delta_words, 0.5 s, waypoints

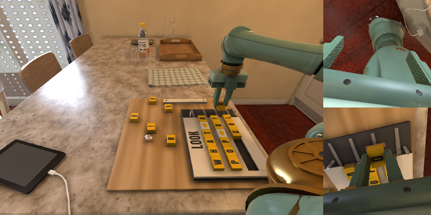R 217 327 481, -1 100 -1, 100 1 2, 26. L -295 90 -60, 0 100 0, 71 0 71, 110. Base. Head -45 36. Camera 405, 0 59 81, 100 0 0

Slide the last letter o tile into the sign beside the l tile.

R right 20 down 15 away 13 cw 1 close 26 L left 1 B500500500
